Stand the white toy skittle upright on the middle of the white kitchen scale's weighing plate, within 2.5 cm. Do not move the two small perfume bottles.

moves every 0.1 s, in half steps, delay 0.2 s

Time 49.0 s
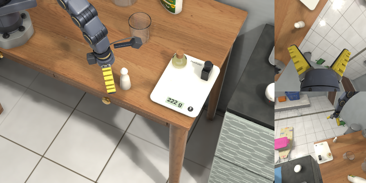C558 R473764434515599498508496400088e434693465

hold
R499506517499506496500
R495518545498516489500
R491524563496524484500
R491524563496530481500
R492524559496532481500
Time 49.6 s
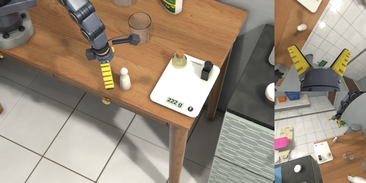C558 R472767442521598494497494400088e431689471

R494524555496530481496
R494522552496532481500
R494526552496532481495
R495528548495530480500
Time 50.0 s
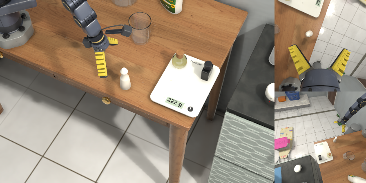C558 R470772454533593484472493404084e429688481

R498530548495532480496
R501536548495532480500
R501546545496532481496e511538515
R504550534496528484500
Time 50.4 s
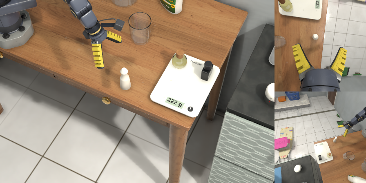C558 R470779464541587472450496414079e430692489

R509550519496522487500
R510536507497514491500
R504518502
hold
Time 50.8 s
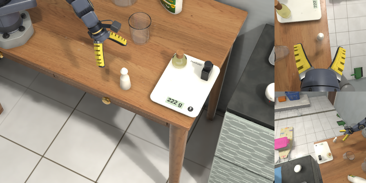C558 R471789469544582463435500424076e433701487

hold
R501502499500500500495
R507520490
R516540479500500500491
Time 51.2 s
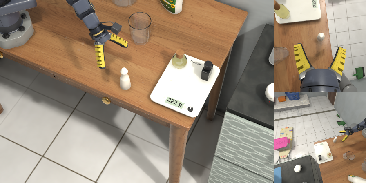C558 R471789469544582463435500424072e434702487

R522552474
R522554474499500499490
R518544481
R513532488
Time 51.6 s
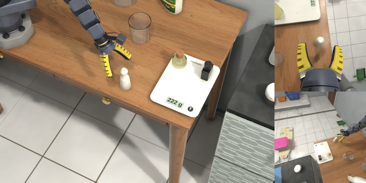C558 R476800464544582463435500424057e438713481

R509514492
hold
hold
R500500500500500500460
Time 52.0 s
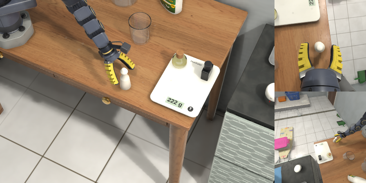C558 R478804462544581462435500424056e439717479

R500500500500500500460
R500500500500500500460
R500500500500500500469
hold
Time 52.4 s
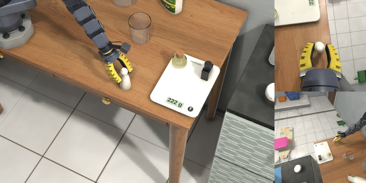C558 R478804462544581462435500424020e439717479

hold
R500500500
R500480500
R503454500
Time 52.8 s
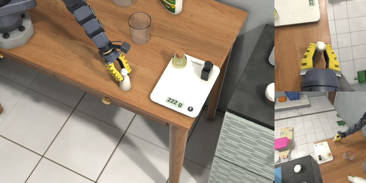C558 R478803462544581462435500424014e439717480

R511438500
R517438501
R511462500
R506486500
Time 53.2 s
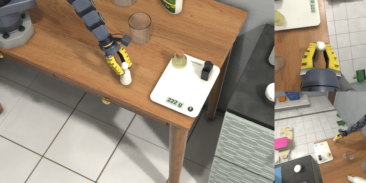C558 R480792462544581462435500424014e439706485

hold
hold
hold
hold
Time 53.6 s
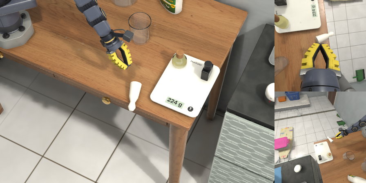C558 R480790462544581462435500424000e439705486

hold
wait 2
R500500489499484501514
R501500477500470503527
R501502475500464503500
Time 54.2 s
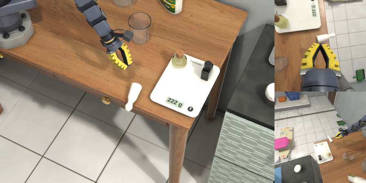C558 R481790462545581463436500423000e438705484

R502502479498462504523
R502500479498462504500
R502500479500464503512
R501502483500464503500
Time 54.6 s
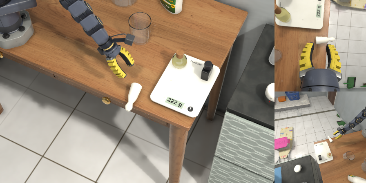C558 R481791457551583475460498409042e432706473

R501504486498462504513
R501502483497462503500
R501504486498464504507
R499504484498464504500
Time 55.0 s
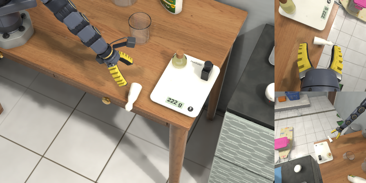C558 R481791453553584489487496401068e427709465

R499502484498464504500
R499502484498464504500
R501504486500464506500
R499504484500464506500
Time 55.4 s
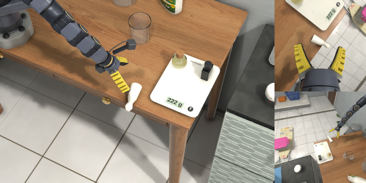C558 R481791450552586503514495401075e425713462

R499504484498464504500
R501504486500464503500
R501504486500464503500
R499506484498464504500
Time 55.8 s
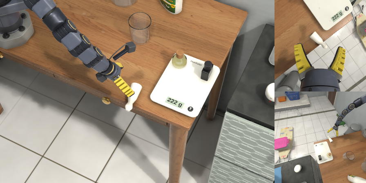C558 R481792447546587516541495409075e429717462

R501504483498464504500
R502504482498464504500
R502506482498466504500
R501508483498464504500
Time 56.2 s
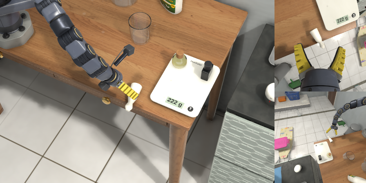C558 R481793443538588528564496424075e437723460

R501510483498464504500
R503510483498464504500
R502512485498464504500e519542479
R502518487498464504500e515542475
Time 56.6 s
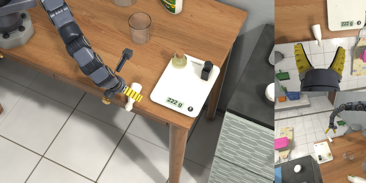C558 R482795440526590536583498444075e442732457

R502522493498468504500e511544476
R501516499500480503500e506528486
R501506499e502510496
hold
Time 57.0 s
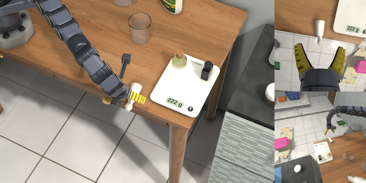C558 R482799438514591540594500467075e445740452

hold
R504524507499498499496e503500497
R507552513499498499488e507512499
R505564514500498500500
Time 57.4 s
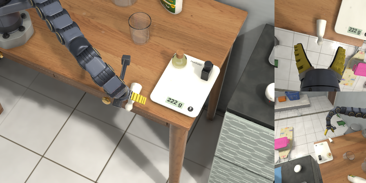C558 R482799438514591540595500468075e445740452

R504564513500498500490
R505552512
R504536507
R501520504
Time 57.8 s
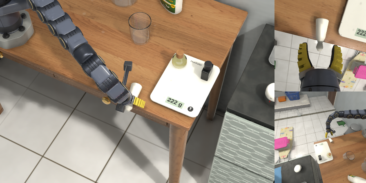C558 R484813442513590541595500470057e446749453

hold
hold
R500500500499500501460
R500500500499500501460
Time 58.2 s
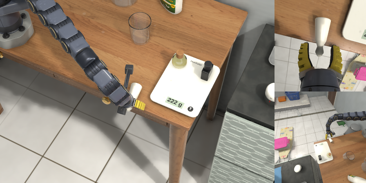C558 R484816442513590541595500470057e446751453

R500500500500500500460
R499500499500500500472
hold
hold
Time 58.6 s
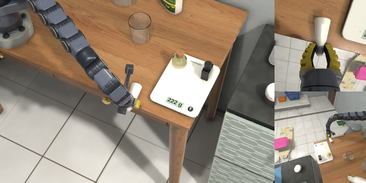C558 R484816442513591540595500470017e447750453

R501500501
R501486501
R504468504
R509452513
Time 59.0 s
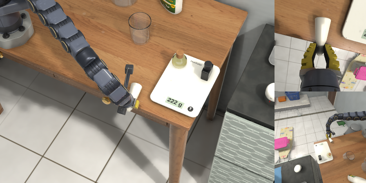C558 R484816442513591540595500470015e447749453

R516446520
R522454526
R522466529501498499500
R515480519
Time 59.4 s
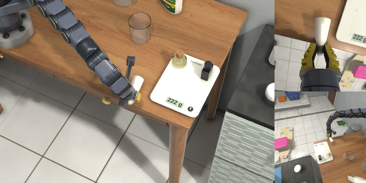C558 R486806445513591540595500469014e449738456

hold
hold
hold
hold
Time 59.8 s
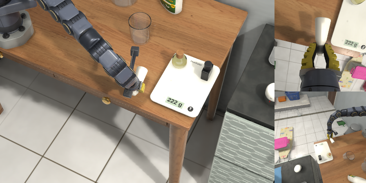C558 R489803449513591540595500470014e450736457

Re495494491
hold
Re492494488
R501500499
Re492498488
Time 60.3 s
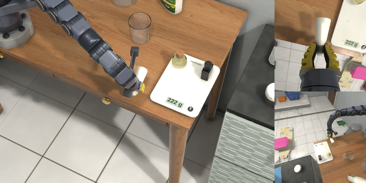C558 R489803449513591540596500470014e449735455

R501500499
R501496499499500499500e490496493
R511480498489490491500e494476503
R519464496481480485500
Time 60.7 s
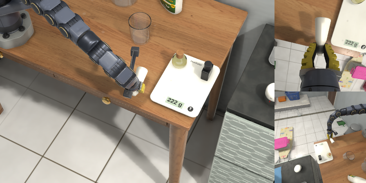C558 R489803449513591540595499470014e447735454

R524462497477476481500
R523470498477478481500
R523472501477478481500
R523474501477476481500
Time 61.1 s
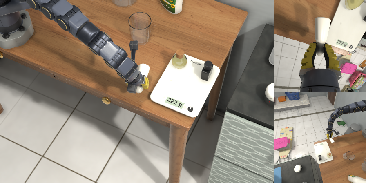C558 R493796448519594529598485485014e447726457

R524478502477476481500
R524478502477476481500
R520482504478476482500
R520482504477478481500
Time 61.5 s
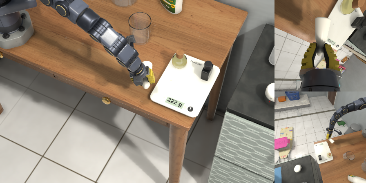C558 R498791448529594517595469506014e447719463

R523482504478478479500
R522486506477476481500
R523486504477476481500
R522486506477476481500
